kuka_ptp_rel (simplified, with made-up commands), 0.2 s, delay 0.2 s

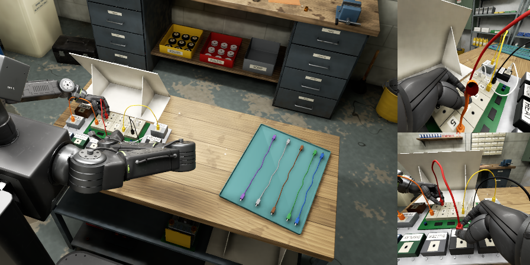R joints 63 40 -109 125 -5 -66 148, 434 -23 113, 23 63 -74, 94 -34 0, 1, tips 14 29 104, 13 48 105, 6 38 53, -8 36 47, -19 35 43. L joints 61 33 -85 63 128 -37 -19, 578 70 87, -33 -58 -74, -87 49 0, 1, tips 13 -30 105, 13 -50 105, 6 -38 53, -8 -36 47, -19 -35 43. Torso joints 852. Base. Camera -364 -618 1214, 65 17 -74, 31 -95 5

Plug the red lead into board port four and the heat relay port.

R: PTP_REL {A1 -0.56, A2 -0.17, A3 -0.03, A4 -0.64, A5 -0.59, A6 0.33, A7 0.19}
R: GRIP(0.0)
L: PTP_REL {A1 -0.45, A2 0.28, A3 0.00, A4 0.61, A5 -0.19, A6 0.47, A7 -0.02}
L: GRIP(0.4)
